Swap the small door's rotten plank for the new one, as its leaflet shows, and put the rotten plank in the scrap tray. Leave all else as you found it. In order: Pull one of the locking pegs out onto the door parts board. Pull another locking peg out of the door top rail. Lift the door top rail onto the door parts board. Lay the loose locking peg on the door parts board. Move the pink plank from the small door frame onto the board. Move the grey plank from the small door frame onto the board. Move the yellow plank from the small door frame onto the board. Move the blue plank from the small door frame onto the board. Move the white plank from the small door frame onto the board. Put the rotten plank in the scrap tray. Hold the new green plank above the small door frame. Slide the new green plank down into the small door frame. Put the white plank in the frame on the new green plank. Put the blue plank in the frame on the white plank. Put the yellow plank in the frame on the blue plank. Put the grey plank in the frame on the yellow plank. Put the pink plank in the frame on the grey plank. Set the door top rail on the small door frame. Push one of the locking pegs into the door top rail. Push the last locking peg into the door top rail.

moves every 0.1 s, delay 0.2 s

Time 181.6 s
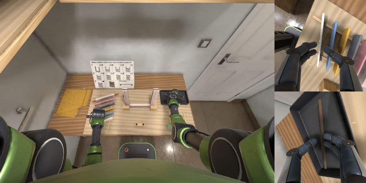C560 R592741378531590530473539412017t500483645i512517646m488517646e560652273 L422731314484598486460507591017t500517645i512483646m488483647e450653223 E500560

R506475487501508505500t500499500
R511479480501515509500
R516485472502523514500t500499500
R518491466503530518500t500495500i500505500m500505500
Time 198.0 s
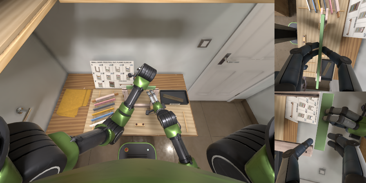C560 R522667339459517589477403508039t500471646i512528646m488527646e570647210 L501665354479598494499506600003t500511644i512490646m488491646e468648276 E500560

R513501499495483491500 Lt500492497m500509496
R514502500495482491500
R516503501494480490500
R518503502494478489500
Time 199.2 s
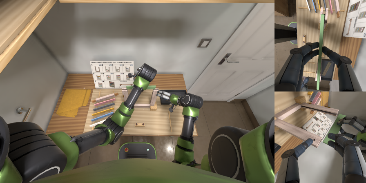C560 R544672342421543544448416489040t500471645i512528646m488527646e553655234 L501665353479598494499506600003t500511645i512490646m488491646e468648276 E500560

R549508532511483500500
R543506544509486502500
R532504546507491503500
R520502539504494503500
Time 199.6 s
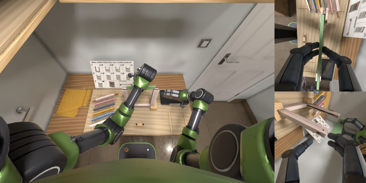C560 R557674350414539535451417472040t500471645i512528646m488527646e558656250 L501665353479598494499506600003t500511645i512490646m488491646e468648276 E500560

R510501526
R504500513501499501500
R500499505
hold
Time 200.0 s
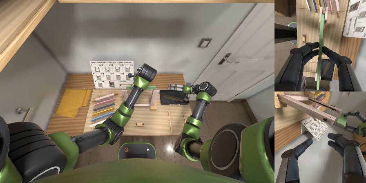C560 R562675360412535531456417466040t500471645i512528646m488527646e564654260 L500665353479598494499506600003t500511645i512490646m488491646e468648275 E500560

hold
hold
hold
hold
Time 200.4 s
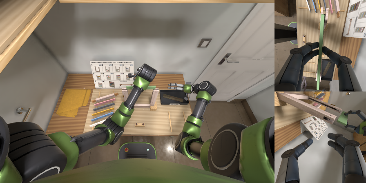C560 R562675360411534531456417466040t500471645i512528646m488527646e564654261 L501665353479598494499506600003t500511645i512490646m488491646e468648276 E500560

hold
R498498498
hold
hold
hold
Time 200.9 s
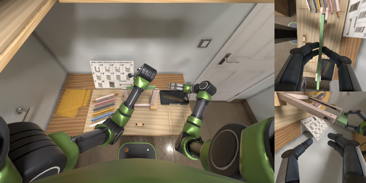C560 R562675360412535531456417466040t500471645i512528646m488527646e564654261 L501665353479598494499506600003t500511645i512490646m488491646e468648276 E500560

L497503499
L495507500500501499500
L494511499
L495516499
L498525498500501499500
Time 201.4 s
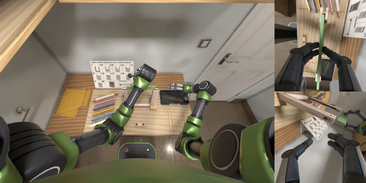C560 R562675360412535531456417466040t500471645i512528646m488527646e564654261 L500666353479598494500506600003t500511645i512490646m488491646e467648275 E500560

L500536498
L501549498t500491496i500508496m500509496
L500560499
L499572498501500499500
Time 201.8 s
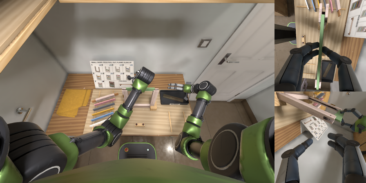C560 R562675360412535531456417466040t500471645i512528646m488527646e564654261 L500676353480598494501507600003t500511645i512491646m488491646e465650272 E500560

L497582498t500490496
L496588497t500489496i500509497m500510496
L495591497t500489495i500509496
L497591497
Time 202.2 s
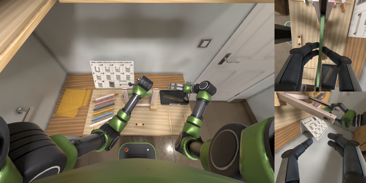C560 R562675360412535531456417466040t500471645i512528646m488527646e564654261 L499699353480598494501506600003t500511645i512491646m488491646e462652268 E500560

L499588498
L500576498
L501560497t500490496
L501542497
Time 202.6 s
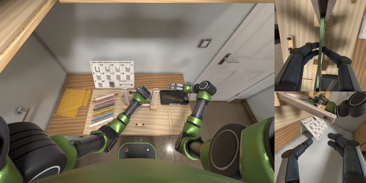C560 R562675360412535531456417466040t500471645i512528646m488527646e564654261 L499726353480598494501506600003t500511644i512491645m488491646e463651269 E500560

L500528497t500492497i500507497m500508497
L500515498t500497499i500502499m500502499
L499506499t500500499i500499500m500499500
Lt500501500i500497500m500497500
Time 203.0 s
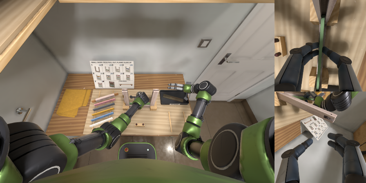C560 R562675360412535531456417466040t500471645i512528646m488527646e564654261 L499737353480598494501506600004t500512645i512491645m488492646e465650271 E500560

Lt500503500i500496500m500496500
Lt500503500i500496500m500496500
hold
hold
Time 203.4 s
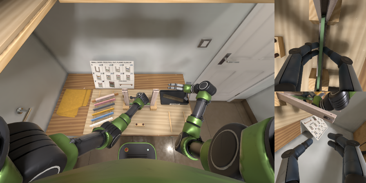C560 R562675360412535531456417466040t500471645i512528646m488527646e564654261 L499738353481598494501506600011t500515645i512487645m488488646e465650272 E500560

Lm500497500
Lt500501500i500498500
L500498499i500498501m500497501
L500492500t500501501i500498501
L500484500499499500500
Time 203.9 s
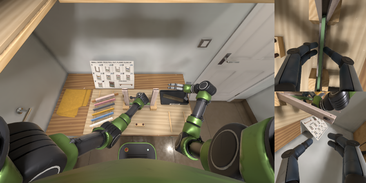C560 R562675360412535531456417466040t500471645i512528646m488527646e564654261 L499738353481598495501506600015t500517645i512485646m488485646e465650272 E500560

L500473500
L501465496499498501500
L504466484499498501500
L506471469499498501500
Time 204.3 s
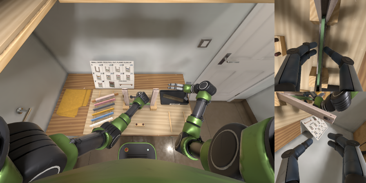C560 R562675360412535531456417466040t500471645i512528646m488527646e564654261 L500733353481598494500506600017t500518646i512484646m488483647e464651270 E500560

L506479452
L502485441499498500500t500501500
L486492439500495500500
L466497443500491500500
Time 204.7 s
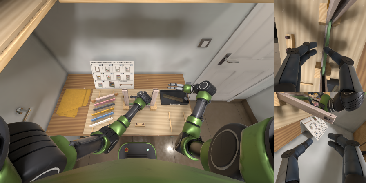C560 R562675360411534531456417466040t500471645i512528646m488527646e564654261 L502724342480598493498507600017t500518646i512484646m488483647e460653261 E500560

L444502451500486500500
L428504458499483500500
L418507464499481500500
L414508467499481500500
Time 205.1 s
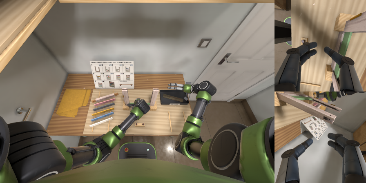C560 R562675361411534531456417466040t500471645i512528646m488527646e564654261 L492724327481598491489507599018t500518646i512484646m488483647e448656247 E500560

L411509472500482501500
L410509476500484501500
L410510481500488501500
L411511486500492501500
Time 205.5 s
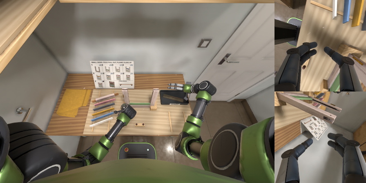C560 R562675361412535531456417466040t500471645i512528646m488527646e565654261 L463726317484598487468508594018t500518646i512484646m488483647e440655231 E500560

L412513491
L416515494
L428520496
L444524498
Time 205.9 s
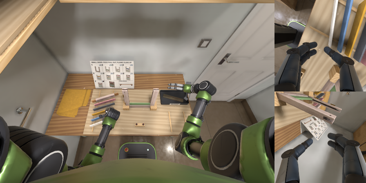C560 R562675361412535531456417466040t500471645i512528646m488527646e565654262 L440730313485598485461508592018t500519646i512484646m488483647e444653222 E500560

L464525500
L480523501
L491516501
hold
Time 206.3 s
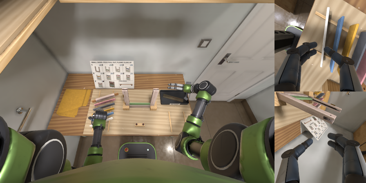C560 R562675361412535531456417466040t500471645i512528646m488527646e565654262 L423737312485598485461508592018t500519646i512484646m488483647e449653223 E500560

hold
hold
hold
hold
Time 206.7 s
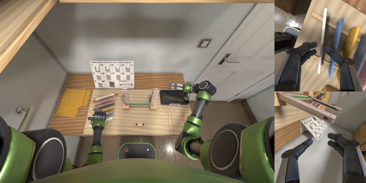C560 R562675361412535531456417466040t500471645i512528646m488527646e565654262 L422740313484598485461507592018t500519646i512484646m488483647e450654224 E500560

hold
L500500500
L500501500
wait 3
L499507500
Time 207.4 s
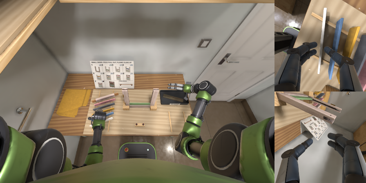C560 R562675361412535531456417466040t500471645i512528646m488527646e565654262 L422740313484598485461507592018t500519646i512484646m488483647e449654225 E500560

L498514500
L497519501
L497520500t500495500i500504500m500504500
L498515501t500494500m500505500
Lt500494500i500505500m500505500
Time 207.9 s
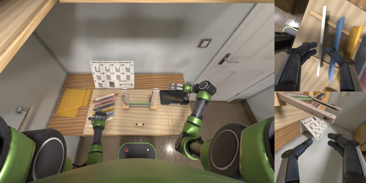C560 R562675361412535531456417466040t500471645i512528646m488527646e565654262 L421745313484598485461507592016t500518646i512484646m488484647e449654227 E500560

Lt500497499i500502499m500502499
L500500499t500491496i500507497m500507497
L500493499t500498500i500501500m500502500
L500483500t500494498i500504499m500505499
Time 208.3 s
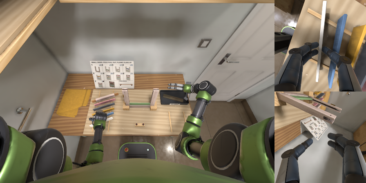C560 R562675361412535531456417466040t500471645i512528646m488527646e565654261 L421747314484598485461507592007t500512645i512488646m488488646e449654228 E500560

L501466500t500488495i500509497m500510497
L503448502t500485493i500512495m500512495
L508431505500499501500t500488495i500510496m500510496
L513420507t500490495m500509496
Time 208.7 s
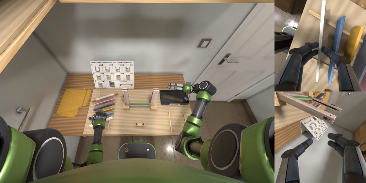C560 R562675361412535531456417466040t500471645i512528646m488527646e565654261 L421741314484598486461507592003t500510645i512489646m488490646e450654225 E500560

L515413509500498500500t500491496i500508497m500508496
L516411510500497500500t500492497i500507498m500507497
L516409510t500493497
L517408511499497500500
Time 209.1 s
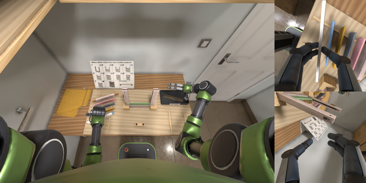C560 R562675361412535531456417466040t500471645i512528646m488527646e564654262 L425714317484598486459506591003t500510645i512489646m488490646e448653223 E500560

L518408511499497499500
L520408512499497499500i500506498m500506498
L523409514t500493498
L528412516t500494498
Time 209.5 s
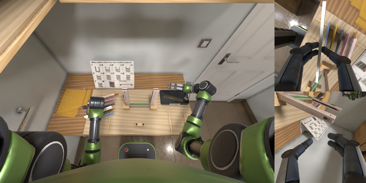C560 R562675361412535531456417466040t500471645i512528646m488527646e565654262 L430690320484598486457506590003t500510645i512490646m488490646e446655230 E500560

L539424519499501500500m500506498
L552440523499505500500t500495498i500505498m500505498
L566461528499509500500i500504498m500504498
L576478532499513500500t500496498
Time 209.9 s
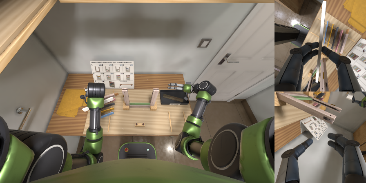C560 R562675361412535531456417466040t500471645i512528646m488527646e565654261 L439664325484598485457506590004t500510645i512489646m488490646e447656248 E500560

L582491534500515500500t500497499m500503499
L585497534500516499500t500496499m500504499
L586500533500517499500t500494498i500505498m500505498
L586501532500517499500
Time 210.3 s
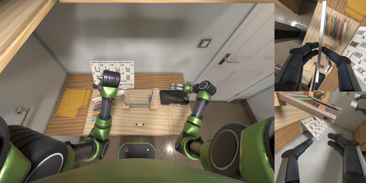C560 R562675360412535531456417466040t500471645i512528646m488527646e564654261 L464657337481597487471507595004t500511645i512490646m488489646e454654263 E500560

L586502531500517499500
L583504530501516499500t500495498
L572506526501514499500i500504499m500504499
L558509521501511499500
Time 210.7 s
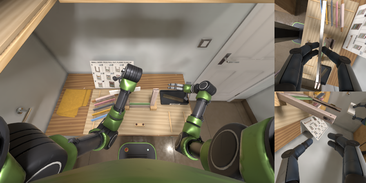C560 R562675360412535531456417466040t500471645i512528646m488527646e564654261 L487658346479597490486508599004t500511645i512490646m488490646e465649274 E500560

L538513514500508499500t500496498
L521516508i500504498
L509513503t500497499m500503499
Li500503499
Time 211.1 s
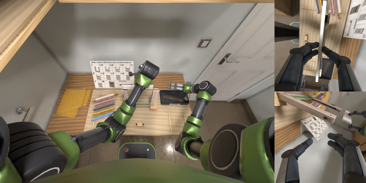C560 R562675360412535531456417466040t500471645i512528646m488527646e564654261 L504661353478597492498508600004t500511645i512489646m488490647e471646278 E500560

L500503499501500499500t500495498m500504498
L499501499i500503499
L499500499i500504498
Li500505498
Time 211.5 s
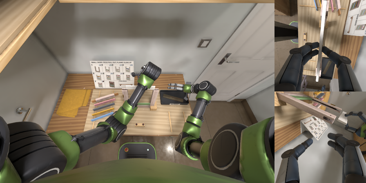C560 R562675360412535531456417466040t500471645i512528646m488527646e564654261 L506663354479597492499507600004t500511645i512489646m488490646e471646278 E500560

Lt500494498m500505498
Lt500493498i500506498m500506498
L498499499
L497499499
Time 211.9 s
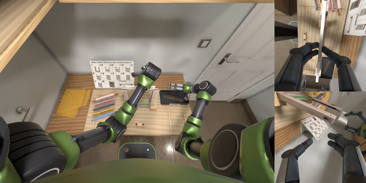C560 R562675360412535531456417466040t500471645i512528646m488527646e564654261 L506663354479598493499507600004t500511645i512490646m488490646e471646278 E500560

Lt500495498i500505498m500505498
Lt500496498i500504498m500504498
Lt500497499i500503499m500503499
Lt500497499
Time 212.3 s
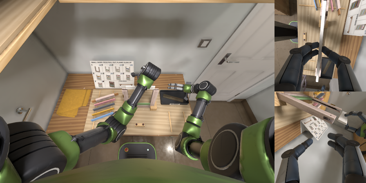C560 R562675360412535531456417466040t500471645i512528646m488527646e564654261 L505663354479598493499507600004t500511646i512489646m488490646e471646278 E500560

L499499498
hold
L500501499
L501504500
L501508500
L502511500
L501517499501500500500
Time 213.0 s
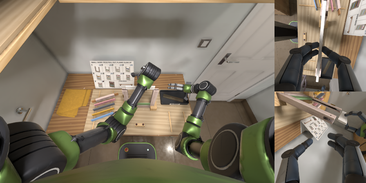C560 R562675360412535531456417466040t500471645i512528646m488527646e564654261 L506664354479598493499507600005t500511646i512489646m488489646e471646278 E500560

L500523499502500499500t500497499m500503499
L499534498503500499500
L499545497503500499500
L500556497503500499500
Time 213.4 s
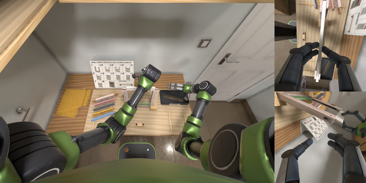C560 R562675360412535531456417466040t500471645i512528646m488527646e564654261 L506671354479598494499506600005t500511646i512489646m488489646e469648275 E500560

L500566496
L500574497
L499580499
L499581500
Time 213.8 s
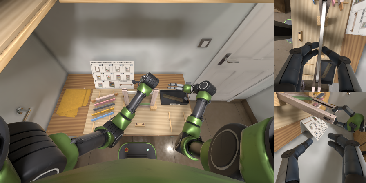C560 R562675360412535531456417466040t500471645i512528646m488527646e564654261 L507687354480598496499504600005t500511646i512489646m488489646e466650271 E500560

L499578500i500503499
L500568498m500502499
L500556497
L500542497
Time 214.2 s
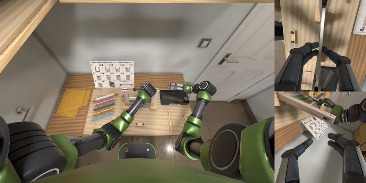C560 R562675360412535531456417466040t500471645i512528646m488527646e564654261 L507714354480598496498504600005t500511646i512489646m488489646e466650270 E500560

L499530497
L499519498t500499500i500501500m500501500
Lt500499500i500499500m500501500
Lt500501500i500498500m500499500
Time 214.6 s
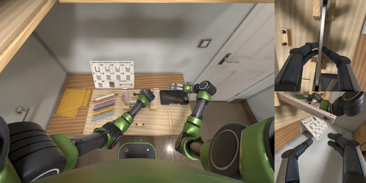C560 R562675360412535531456417466040t500471645i512528646m488527646e564654261 L507725353480598496499504600005t500512646i512489646m488489646e467650271 E500560

Lt500503500i500497500m500497500
L498499499t500504500i500496500m500495500
Lt500506500i500496500m500495500
Lt500504499i500497500
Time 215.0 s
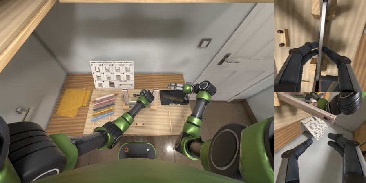C560 R562675360412535531456417466040t500471645i512528646m488527646e564654261 L507726353480598497499503600011t500514646i512486646m488487647e467650271 E500560

Li500498500
hold
hold
hold
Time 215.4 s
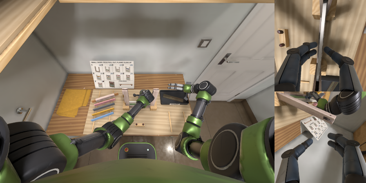C560 R562675360412535531456417466040t500471645i512528646m488527646e564654261 L506726354480598497499503600018t500518645i512483647m488483647e467650271 E500560

hold
L500495499
L500488499499500500500
L500479498498500500500
L498470498497500500500
L497468489497500501500
L497472475
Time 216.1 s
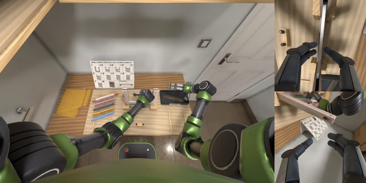C560 R562675360412535531456417466040t500471645i512528646m488527646e564654261 L507721353480598495499505600018t500518645i512483647m488483647e466650271 E500560

L497481458
L495487444499499500500
L484493441499497500500
L466499448499493500500
